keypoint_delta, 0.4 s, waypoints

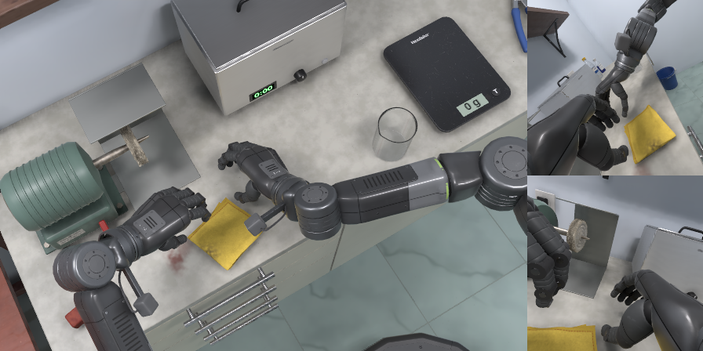R -101 1062 387, -51 85 9, -36 -31 88, 47, tips 13 15 124, 21 77 126, 4 78 125, -12 78 122, -27 80 110. L -165 1015 284, 25 95 20, -67 32 -67, 39, tips 15 -20 124, 21 -74 125, 4 -74 125, -13 -74 122, -28 -77 109. Camera 1103, -4 94 35, 100 4 0

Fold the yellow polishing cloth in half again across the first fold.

R481514501502498495496501483t502501500i500500500m500500500r500500500l500500500 L516555509517496519506489514t500499500i500501500m500501500r500501500l500500500
